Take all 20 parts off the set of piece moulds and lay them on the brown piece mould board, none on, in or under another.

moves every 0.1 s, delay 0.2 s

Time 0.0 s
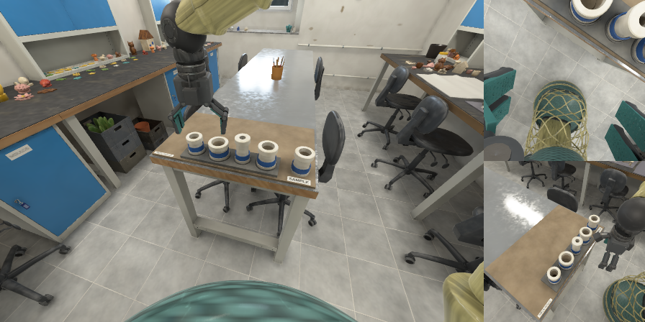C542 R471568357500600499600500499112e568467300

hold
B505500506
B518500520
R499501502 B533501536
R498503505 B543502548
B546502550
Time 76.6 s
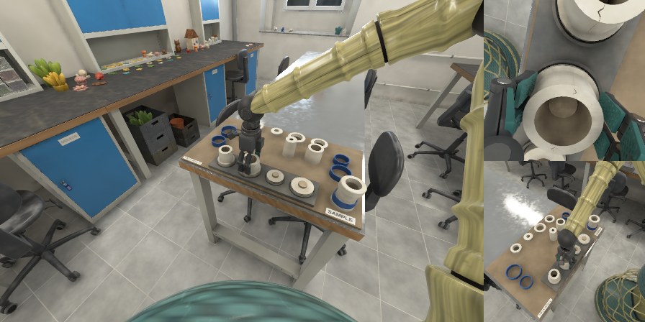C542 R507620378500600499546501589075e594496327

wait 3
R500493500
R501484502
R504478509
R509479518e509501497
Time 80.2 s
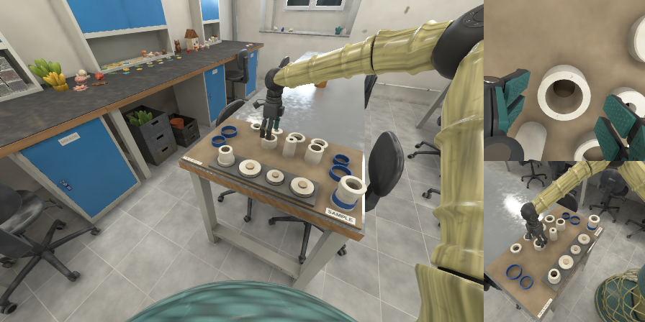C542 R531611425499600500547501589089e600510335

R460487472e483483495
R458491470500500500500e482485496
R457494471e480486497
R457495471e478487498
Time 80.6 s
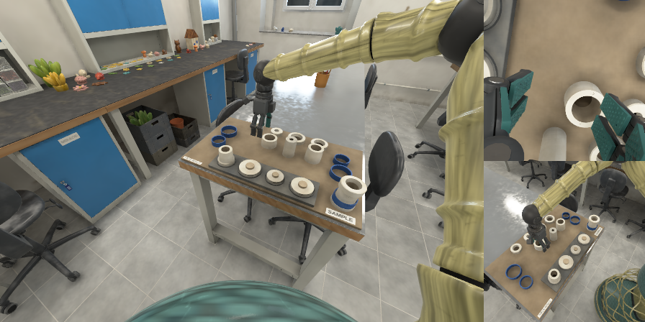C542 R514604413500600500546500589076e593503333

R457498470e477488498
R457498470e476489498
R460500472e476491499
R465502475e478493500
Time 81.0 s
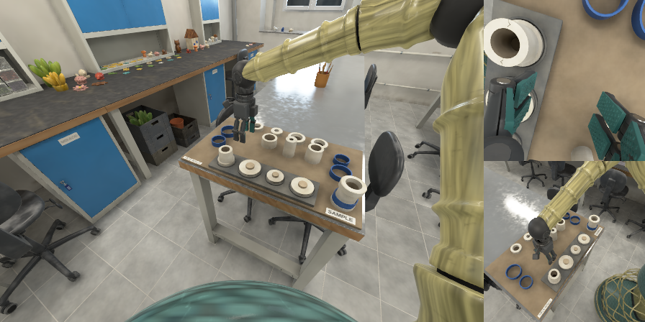C542 R495603400500600500546500589076e582497332

R473503482e483496501
R481503487e488498501
R490503493
hold
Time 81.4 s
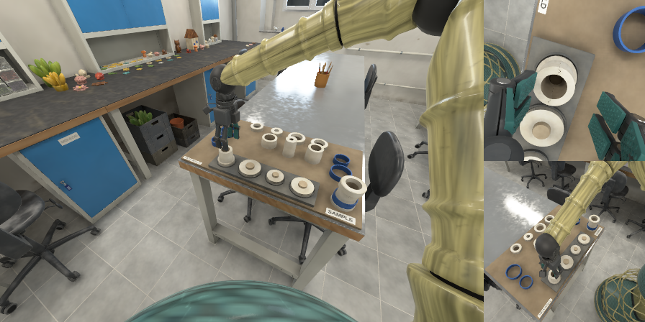C542 R483604392500600500546500589076e574495332

hold
R500513500
R500526500
R500531500
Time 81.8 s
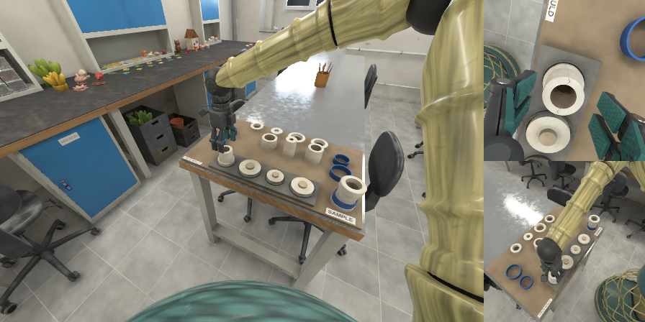C542 R482605391500600500546500589076e573496333

R500527500e497512509
R500519499e498509507
R500513500500500500471e498505505
R500507500e499502502
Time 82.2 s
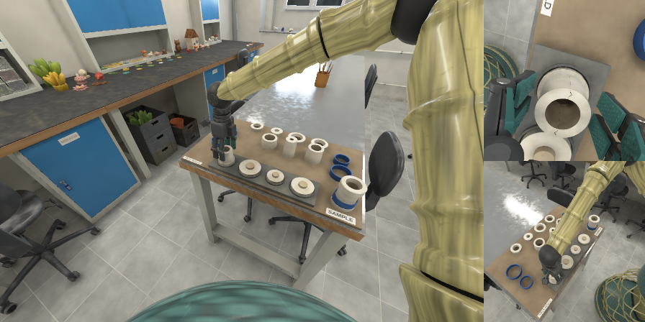C542 R482617391500600500546500589076e571500336

Re500501501
R500500500
hold
hold
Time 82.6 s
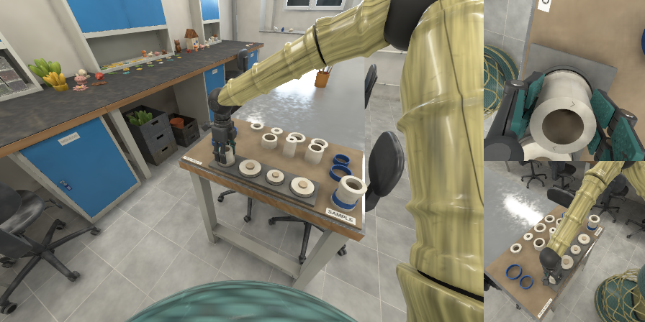C542 R482620391500600499546501589059e571501337

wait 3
R500492500
R500485500
R502481505
R506484512
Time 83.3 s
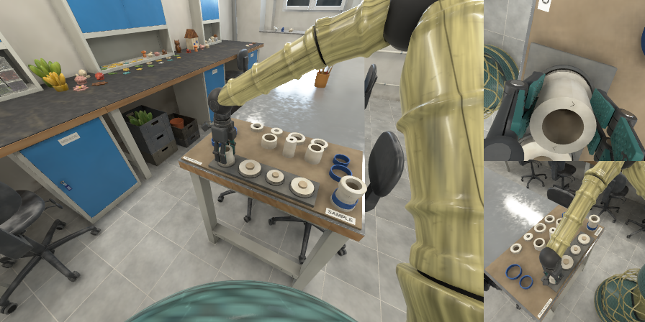C542 R482618391500600500546500589059e571500336

R514491525e510508504
R520498537e511516509
R523505544e509520512
R523509545e506521513
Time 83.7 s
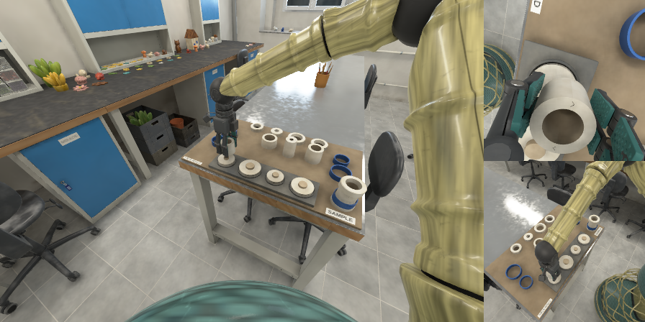C542 R488612402500600499546501589059e575502337

R524512545e504522514
R524513544e503524514
R522515542e502525514
R520517538e500524513
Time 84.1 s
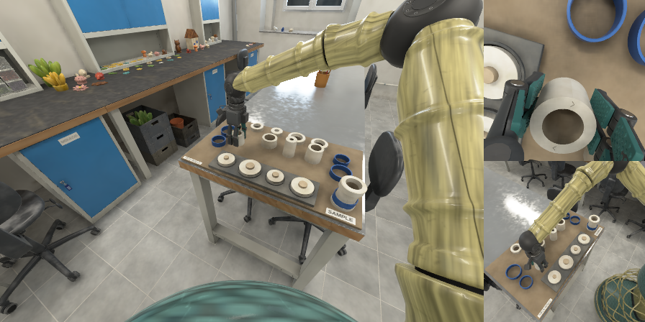C542 R497617419500600499546501589059e577513344

R515516529e498519510
R510513519e498514507
R505511510e499510505
R501509503
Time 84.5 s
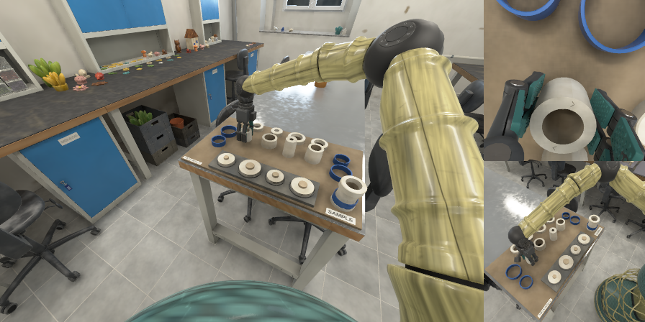C542 R504624434500600499546501589059e577522348

R500505501
hold
hold
R499499499500500500515
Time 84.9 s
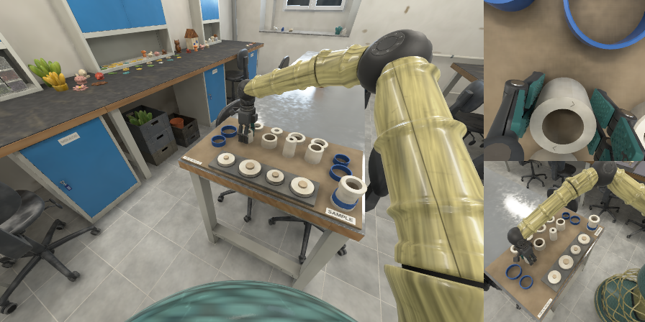C542 R505627436500600499546500589059e577524350

hold
hold
R500500500
hold
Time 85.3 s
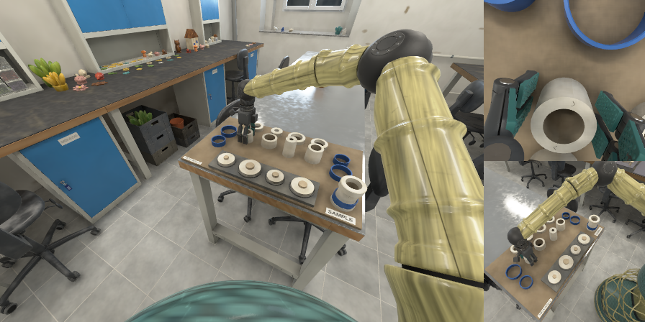C542 R505627435500600500546500589074e577524349

R500493500
R500483500
R500474500
R500470499500500500516
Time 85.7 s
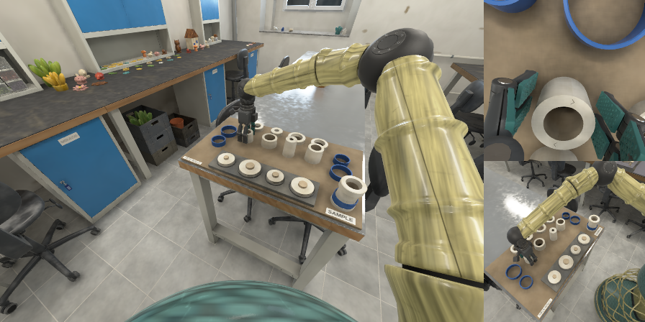C542 R505622435500600499546501589074e577522349

R498477496500506500500
R495489491500514500500e499488494
R493496487500518500500e497488494
R493497485500518500500e495486493
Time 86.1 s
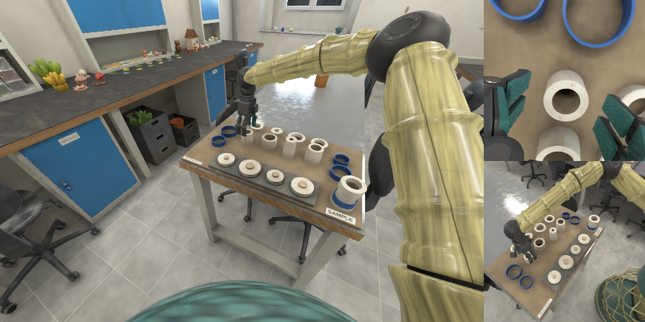C542 R504614434500600500555500583090e577516346

R491496482500518500500e494484492
R488497478500519500500e493483491
R487498476500519500500
R487499475500518500500
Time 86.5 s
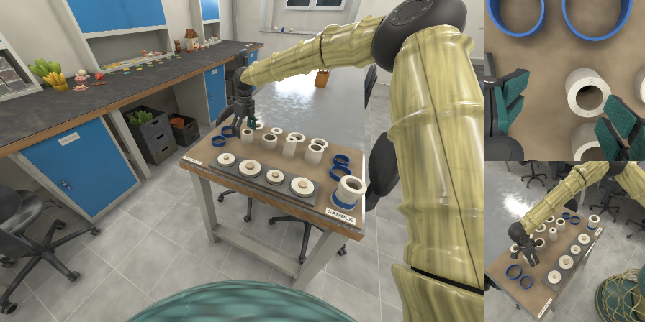C542 R500613424500600500579500562090e574509342

R488498475500518500500
R487499475499518500500
R487500475499518500500e490484490
R487500475500519500500
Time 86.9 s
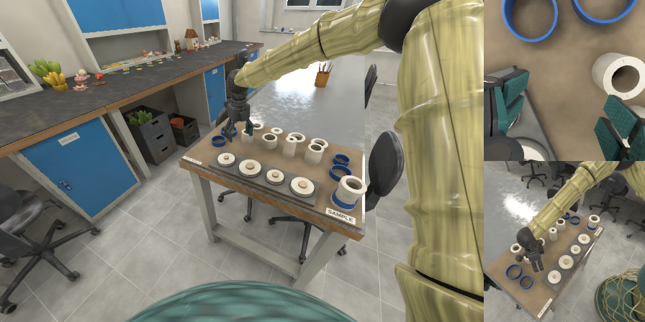C542 R495613415500600500591500541090e569500337

R487500474500519500500
R487500474500518501500
R488501477499518501500
R490502480499518500500
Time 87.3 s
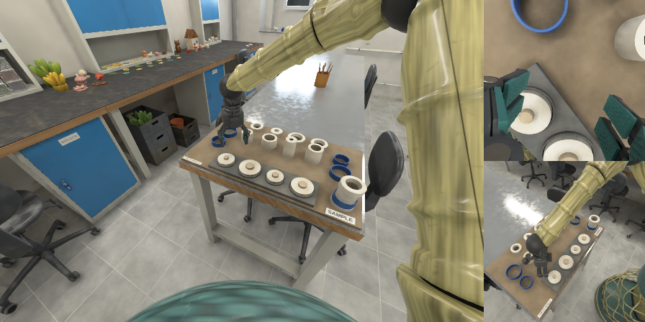C542 R489613404500600501599500513090e563492331

R491502482500518500500e485488489
R491501482500518500500e486489490
R493501486500518500500e485490490
R495503490500518500500
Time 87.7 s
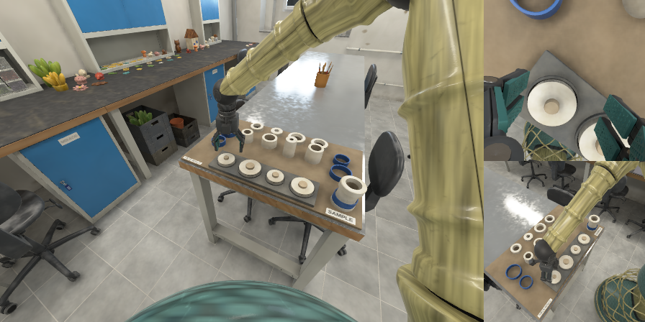C542 R485614394500600500598500481090e556487326

R496503493499519500500
R497502494499518500500
R498502496500513500500
hold
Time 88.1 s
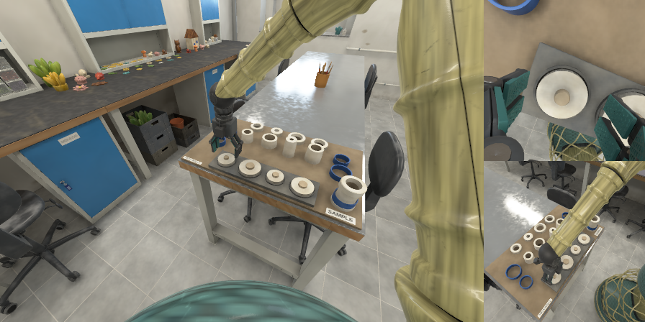C542 R483615391500600500590500455090e549483322

hold
hold
R500510500
R499520499
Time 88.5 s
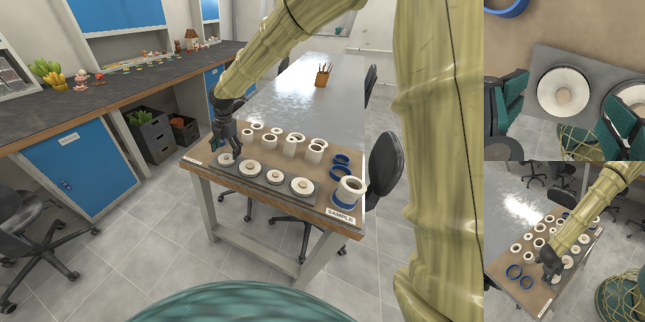C542 R483616391500600500588500453090e547483321

R499521500
R500514500e500507507
R501506499e503504504
Re501501501
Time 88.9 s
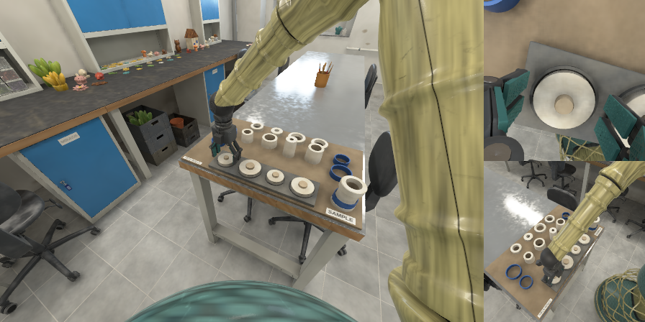C542 R483624391500600499588499453090e546486325

hold
R499500500500500500471
hold
hold
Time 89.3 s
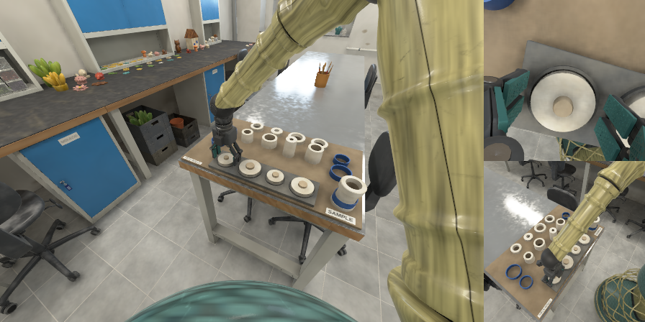C542 R483624391500600500588499453086e546486325

hold
hold
hold
R500493501
R501485503
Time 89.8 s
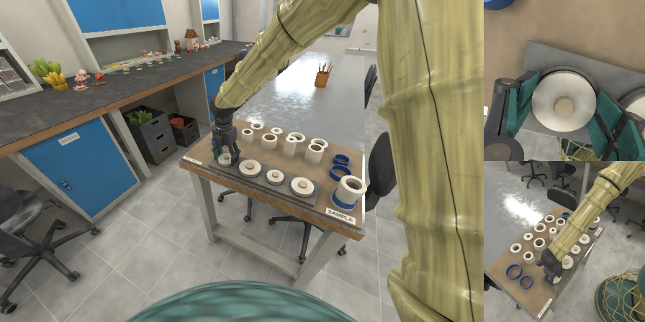C542 R483624391500600500588499453071e546486325

R505481509
R510484517
R516493530
R520502540
